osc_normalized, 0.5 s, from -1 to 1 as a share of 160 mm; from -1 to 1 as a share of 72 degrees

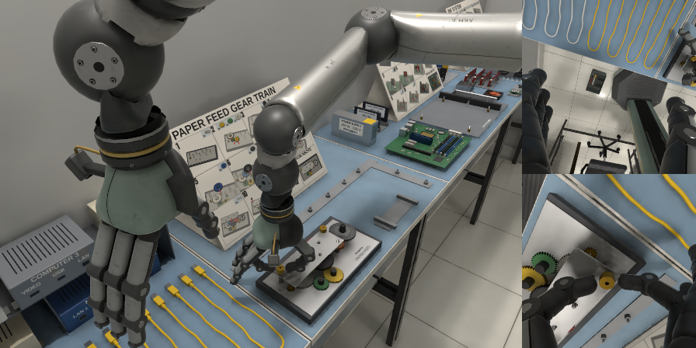R 483 79 856, 0 0 -100, 89 46 0, 20, tips 0 -21 128, 23 88 140, 0 17 130, -23 88 140. L 474 341 1120, 0 0 -100, 0 -100 0, 126, tips 0 76 145, 23 -74 147, 0 -74 147, -23 -74 147. Base. Camera 233 533 1426, 44 -71 -55, -87 -49 -5

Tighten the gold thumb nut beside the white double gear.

[-0.004, 0.006, 0.000, -0.002, 0.002, 0.350, 0.66, 0.000, 0.000, 0.000, 0.000, 0.050, -0.036, 0.000, 0.000, 0.000, 0.000, 0.046, -0.037, 0.000, 0.000, 0.000, 0.000, 0.000, 0.000, -1.00, 0.000, 0.000, 0.000, 0.000, 0.000, 0.000, 0.000, 0.000, 0.000, 0.000, 0.000, 0.000, 0.000, 0.000, 0.000]
